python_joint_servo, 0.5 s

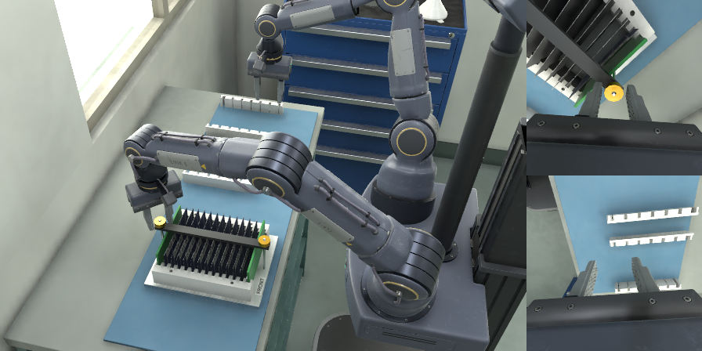R joints 9 17 2 92 -22 70 -90, 452 -329 181, 0 0 -100, 100 -1 0, 50. L joints -12 51 -1 59 -19 74 148, 607 128 124, 0 -1 -100, 76 64 0, 34. Torso joints 533. Base. Camera 197 908 1058, 16 -72 -68, -98 -22 0
right.servo_j([0.161, 0.290, 0.031, 1.610, -0.378, 1.213, -1.566])
right.gripper.move(0.050)
left.servo_j([-0.217, 0.892, -0.025, 1.037, -0.329, 1.293, 2.575])
left.gripper.move(0.034)
torso.move(0.533)
base.move(0.000, 0.000, 0.000)

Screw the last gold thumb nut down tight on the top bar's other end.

right.servo_j([0.162, 0.290, 0.030, 1.610, -0.378, 1.212, -1.566])
left.servo_j([-0.240, 0.896, -0.069, 1.038, -0.299, 1.285, 2.755])
left.gripper.move(0.000)
